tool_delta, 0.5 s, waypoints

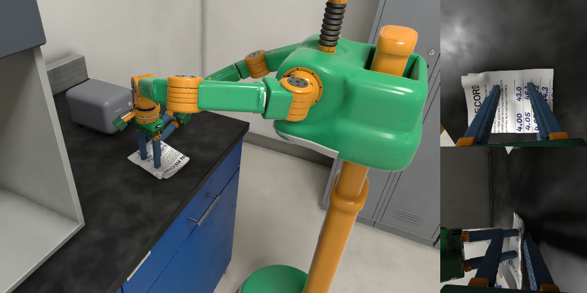R -175 575 852, -57 39 -72, 25 92 30, 30. L -171 596 788, 0 100 1, -78 -1 62, 45. Camera 610, 2 57 82, 100 -4 0

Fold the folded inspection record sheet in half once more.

R501504504500500500486 L500501464500500500499
